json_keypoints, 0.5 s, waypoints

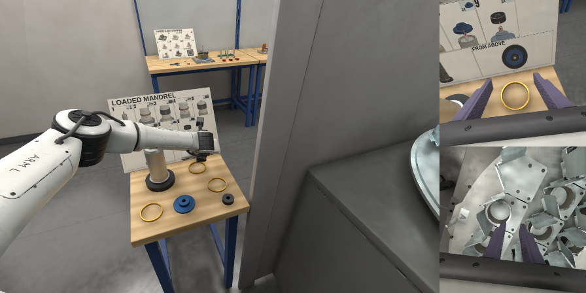R 577 -500 317, 7 -8 -99, 88 -47 10, 29. L 703 403 67, 53 46 -71, 65 -76 0, 89. Base. Camera 149 37 588, 73 34 -59, 42 -91 0
{"right": {"points": [569.2, -490.8, 436.1, 555.8, -488.4, 314.3, 599.1, -511.6, 319.1]}, "left": {"points": [639.1, 348.0, 151.7, 738.6, 361.8, 66.5, 667.6, 444.5, 66.6]}, "base": [0.0, 0.0, 0.000]}

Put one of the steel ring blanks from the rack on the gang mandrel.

{"right": {"points": [569.3, -487.2, 377.2, 556.0, -484.2, 255.4, 599.2, -507.7, 260.2]}, "left": {"points": [632.5, 344.0, 122.7, 732.1, 357.7, 37.4, 661.1, 440.4, 37.6]}, "base": [0.3, 0.0, 0.001]}
